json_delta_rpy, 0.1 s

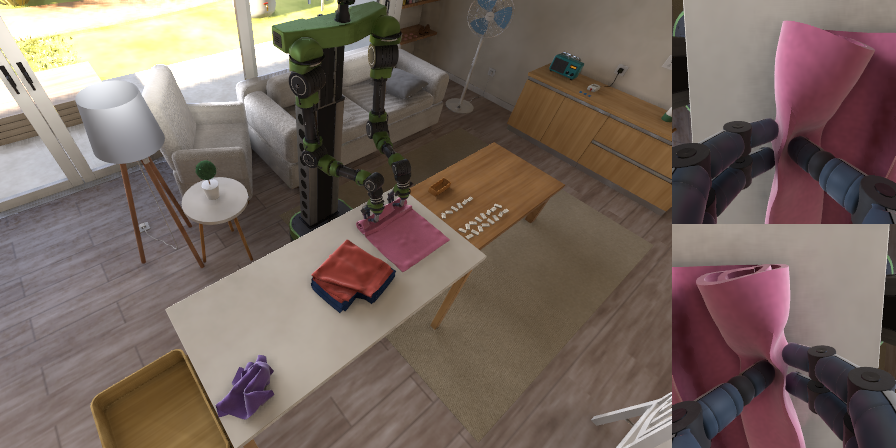R 447 -130 819, -29 1 -96, -96 4 29, 5, tips 0 -15 145, 12 7 148, -12 7 148. L 447 49 819, -29 0 -96, 96 0 -29, 6, tips 0 11 145, 12 -12 147, -12 -12 149. Base. Camera 1259 -1083 2140, -49 45 -75, 63 78 5

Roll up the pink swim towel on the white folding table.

{"right": {"position": {"x": -0.8, "y": -0.1, "z": 0.7}, "rotation": {"roll": 0.3, "pitch": 4.1, "yaw": 0.0}, "grip": 0.00}, "left": {"position": {"x": -0.5, "y": -0.1, "z": 0.6}, "rotation": {"roll": 0.0, "pitch": 4.1, "yaw": 0.0}, "grip": 0.00}}
